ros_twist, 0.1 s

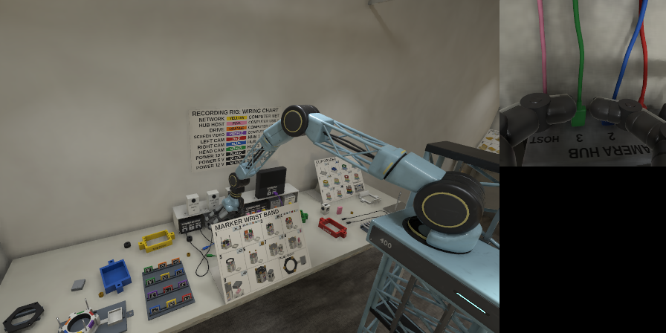R 374 -774 832, 14 -13 -98, 99 7 13, 12, tips 0 -18 158, 30 123 158, 0 17 160, -30 122 159. Base. Camera 783 259 1636, -41 -82 -39, -90 43 5

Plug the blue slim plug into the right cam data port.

twist: {linear: {x: -0.002, y: 0.032, z: 0.082}, angular: {x: 0.03, y: -0.04, z: 0.00}}
gripper: {position: 0.014}
thumb: {thumb_x: 0.000, thumb_y: 0.000, thumb_z: 0.000}
index: {index_x: 0.000, index_y: 0.000, index_z: 0.000}
middle: {middle_x: 0.000, middle_y: 0.000, middle_z: 0.000}
ring: {ring_x: 0.000, ring_y: 0.000, ring_z: 0.000}
cmd_vel: {linear: {x: 0.000, y: 0.000}, angular: {z: 0.00}}
